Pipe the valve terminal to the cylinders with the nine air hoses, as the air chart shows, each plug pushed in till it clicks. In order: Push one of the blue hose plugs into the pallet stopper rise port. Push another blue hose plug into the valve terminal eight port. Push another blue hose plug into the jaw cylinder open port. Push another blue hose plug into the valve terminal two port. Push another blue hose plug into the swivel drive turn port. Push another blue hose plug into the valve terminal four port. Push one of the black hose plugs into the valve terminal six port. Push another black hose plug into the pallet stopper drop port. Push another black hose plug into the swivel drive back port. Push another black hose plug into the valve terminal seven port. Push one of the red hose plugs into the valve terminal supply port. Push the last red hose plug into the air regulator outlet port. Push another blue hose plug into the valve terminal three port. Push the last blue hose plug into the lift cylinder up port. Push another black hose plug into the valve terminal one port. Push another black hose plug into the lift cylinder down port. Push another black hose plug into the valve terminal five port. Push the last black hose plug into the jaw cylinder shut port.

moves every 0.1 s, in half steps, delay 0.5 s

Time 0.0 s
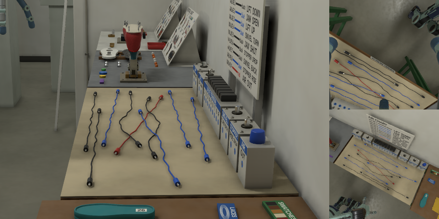C516 R386551651500600500482500598142t500418647i571541647m429541647e329465713

hold
B502499499
B506495498
B513489497
B520483495
B525478493
B530474491
B535471490
B538468489
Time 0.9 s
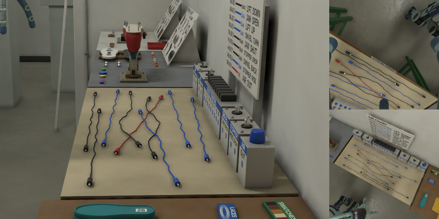C516 R387551650500600500483500599142t500418647i571541647m429541647e331465712

B540465488
B542464488
B543464488
B542464488
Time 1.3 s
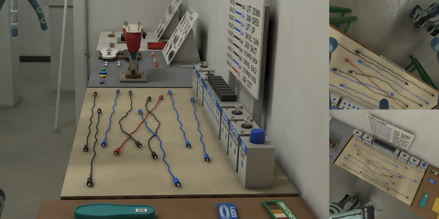C516 R398551640500600500485500599142t500418647i571541647m429541647e342465704

B541465488
B538468489
B535471490
B531474491
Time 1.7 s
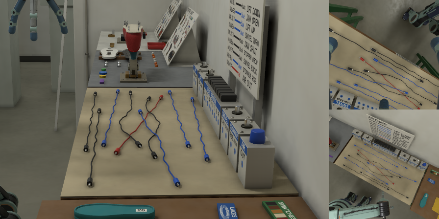C516 R416551624500600500489500599142t500418647i571541647m429541647e361465691

B525478493
B519483494
B514488496
B508494498
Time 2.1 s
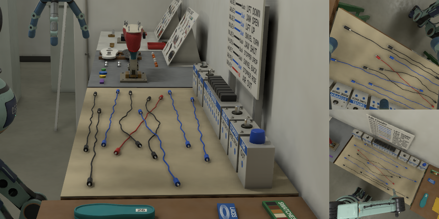C516 R434551607500600500493500600142t500418647i571541647m429541647e384465674

hold
hold
hold
hold
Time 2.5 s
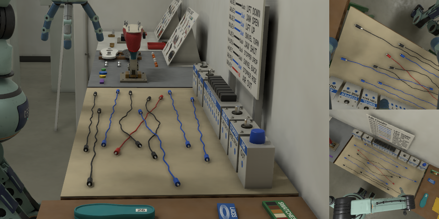C516 R441552599500600500494500600142t500418647i571541647m429541647e392465668

hold
hold
hold
R505502503497500501500t500501500i499500500m501500500
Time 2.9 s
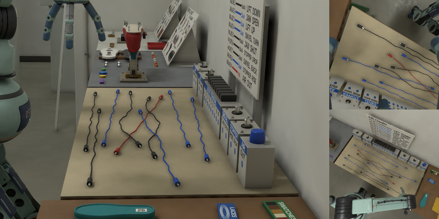C516 R442551598500600500494500600142t500418647i571541647m429541647e394465666

R513504506493500500500t500505502i493496503m507496503
R526508512487500499500t500504500i496498500m504498500
R539512517482500498500t500505501i493496502m507496502
R552520519478498498500t500512503i485491504m515491504
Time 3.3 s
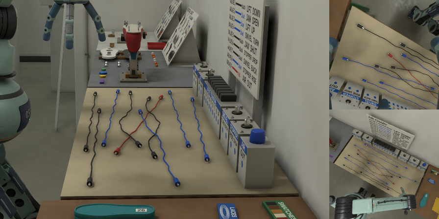C516 R442551598500600500494500600142t500418647i571541647m429541647e394465666

R561526519473498497500t500507499i495497498m505497498
R564530522469500497500t500507498i495497497m504497497
R566530523469500497500t500504497i499500496m501500496
R565530524471498498500t500506499i494497498m506497498
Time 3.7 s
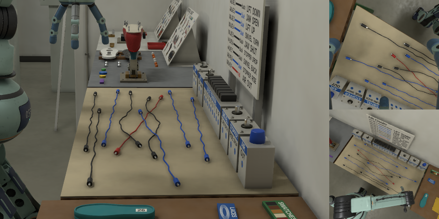C516 R448553600500600491494509599136t500423647i565538648m435538648e394464669

R565534524472498496500t500508500i490494500m510495500
R566538523470498495500t500509500i489494500m511494500
R567544521470498495500t500509500i489494500m511493500
R569546522472498496500t500507500i490494500m510494500
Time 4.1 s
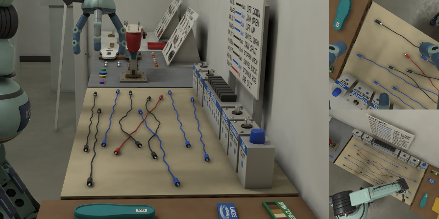C516 R460558604501596472494528596117t500432647i557533647m443533647e397465672

R569544522475500498500t500506500i490494500m510494500
R571546519476500497500t500506500i490494500m510494500
R572552517479498496500t500508500i490494500m510494500
R568556517482498498500t500510500i490494500m510494500
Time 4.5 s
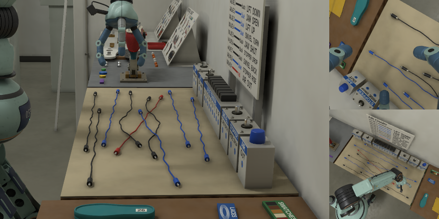C516 R476567608504586449493551586093t500443647i546527647m454527647e407469674

R566558515485500498500t500512500i490494500m510494500
R566558515487500499500t500512500i490494500m510494500
R565554517489498498500t500512500i496497500m504498500
R565556517492498497500t500512500i496497500m505498500
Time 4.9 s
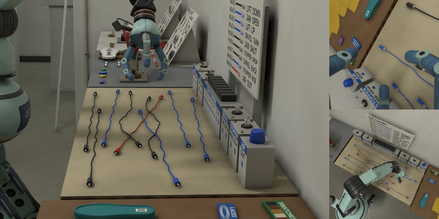C516 R490576612505577436494564576073t500449647i536521647m464521647e418475674

R563556516t500507499i497499499m503499499
R559562511t500506498i488493496m512493496
R555568506t500504500i498499500m502499500
R551572506t500506499i494496498m506496498
